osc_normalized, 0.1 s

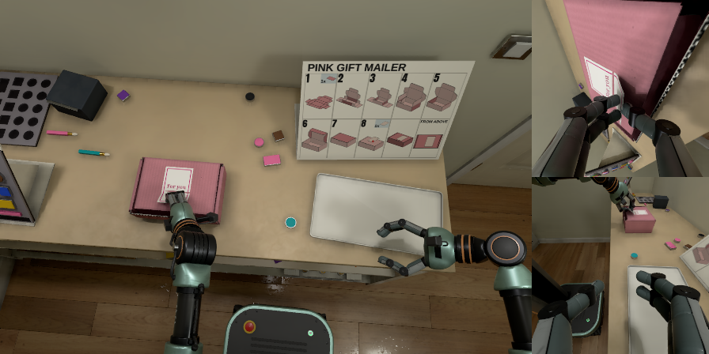R 376 -202 151, 4 85 -53, 100 -1 6, 44, tips 0 -31 145, 12 30 146, -12 30 147. L 449 325 91, 58 46 -67, -76 -1 -66, 0, tips 0 8 145, 12 -8 147, -12 -5 146. Base. Camera 208 61 1004, 34 3 -94, 10 -100 0

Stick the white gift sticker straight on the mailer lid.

[0.000, 0.000, 0.000, 0.000, 0.000, 0.000, 0.31, 0.000, 0.000, 0.000, 0.000, 0.000, 0.000, 0.000, 0.000, 0.000, 0.020, 0.001, 0.005, -0.001, 0.156, 0.000, 1.00, 0.000, 0.016, 0.006, 0.000, -0.013, 0.003, 0.000, -0.006, 0.003, 0.000, 0.000, 0.000]
